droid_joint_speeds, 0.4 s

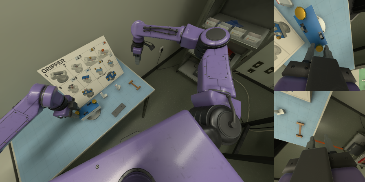R joints 108 44 65 81 -46 -97 12, 583 -270 146, 0 0 -100, 77 -64 0, 34. L joints 60 60 118 128 36 124 92, 398 199 116, 0 0 -100, -95 31 0, 33. Torso joints 730. Camera 110 -29 628, 45 -22 -87, -44 -90 0

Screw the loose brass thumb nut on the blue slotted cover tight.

[0.00, 0.00, 0.00, 0.00, 0.00, 0.00, 0.00, 0.63, -0.32, -0.12, 0.35, 0.00, -0.34, 0.32, 1.75, 0.64, -0.001]
